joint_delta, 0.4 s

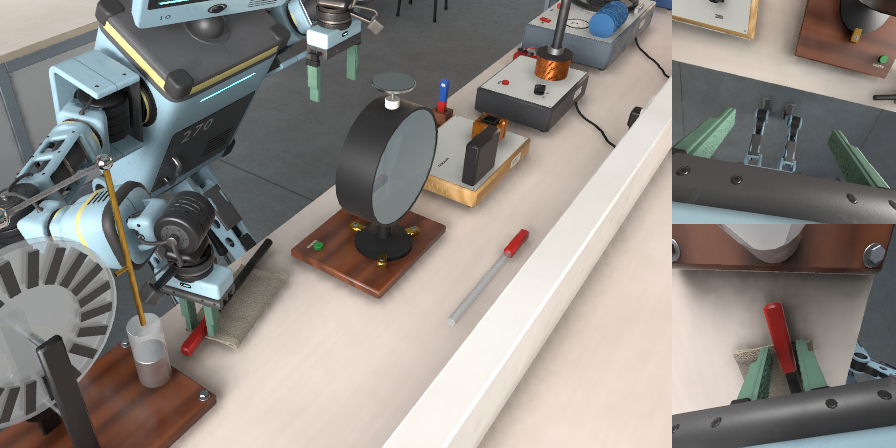R joints 111 65 -67 91 86 -104 99, 522 -448 30, 0 0 -100, -97 -25 0, 29. L joints 155 17 -87 90 123 -102 78, 431 36 241, 0 0 -100, 0 -100 0, 110. Torso joints 354. Camera 1143 -936 820, -47 64 -61, 81 59 1

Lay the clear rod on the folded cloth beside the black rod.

R538468525466515458518511 L500500500499500500499500
